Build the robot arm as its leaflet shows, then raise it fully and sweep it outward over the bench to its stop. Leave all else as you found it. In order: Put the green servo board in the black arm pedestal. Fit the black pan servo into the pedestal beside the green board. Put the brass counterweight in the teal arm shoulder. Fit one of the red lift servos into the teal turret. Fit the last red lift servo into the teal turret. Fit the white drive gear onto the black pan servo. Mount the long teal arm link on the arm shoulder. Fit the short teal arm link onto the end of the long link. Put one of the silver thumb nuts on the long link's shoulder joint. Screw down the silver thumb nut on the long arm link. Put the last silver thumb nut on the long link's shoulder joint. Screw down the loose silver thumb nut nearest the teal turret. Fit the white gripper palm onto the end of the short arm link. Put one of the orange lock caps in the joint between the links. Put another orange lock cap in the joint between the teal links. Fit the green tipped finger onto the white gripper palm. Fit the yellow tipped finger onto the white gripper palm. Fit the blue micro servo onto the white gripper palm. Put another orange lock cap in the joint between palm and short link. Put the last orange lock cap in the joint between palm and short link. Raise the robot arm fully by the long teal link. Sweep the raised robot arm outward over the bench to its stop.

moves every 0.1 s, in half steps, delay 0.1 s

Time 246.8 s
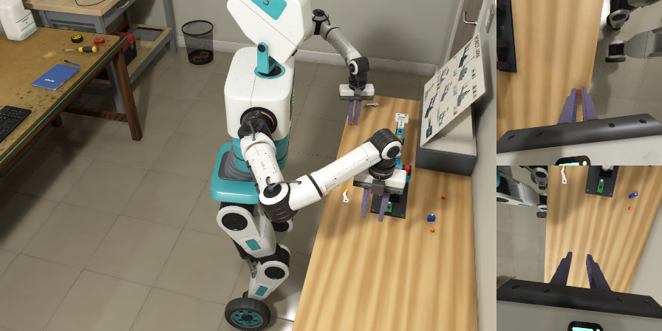C542 R577761484500600500596500471035e510721463 L594805653500600500400500503012e560725719

L502490500
hold
hold
hold
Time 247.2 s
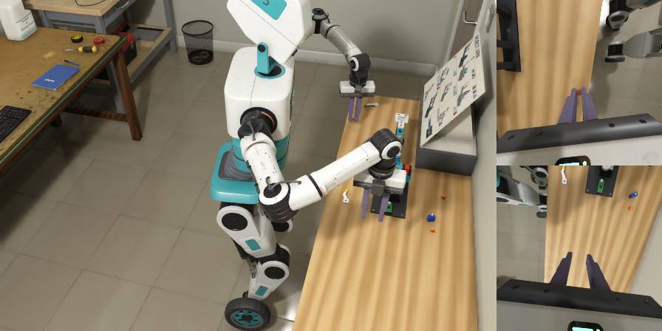C542 R577761484500600500596500471035e510721463 L594803653500600500400500503012e560724719

L505494491500502500500
L512486481500504500500
L520476467500506500500
L529468458500510500500
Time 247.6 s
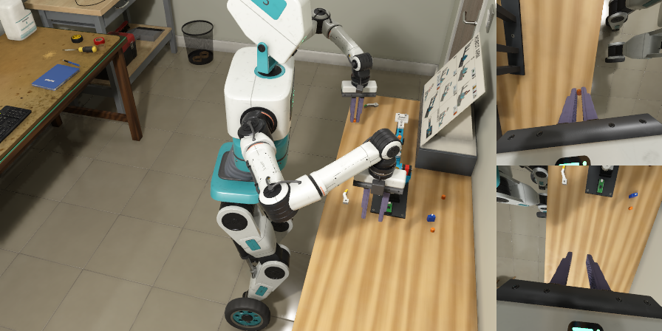C542 R577761484500600500596500471035e510721463 L596801650500600500400500505012e562724717

L540458445500512500500
L549450432500510498500e551470434
L552448424500510498500e550466426
L553448419500512498500
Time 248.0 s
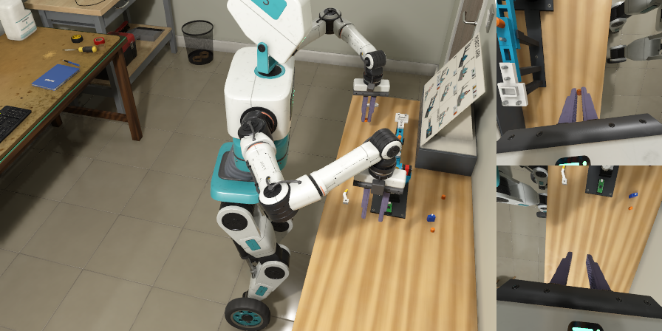C542 R577761484500600500596500471035e510721463 L605791637500600500401500513012e571719706

L553448417500512498500
L553450417500512498500
L553456419498512500500
L551466422498512498500
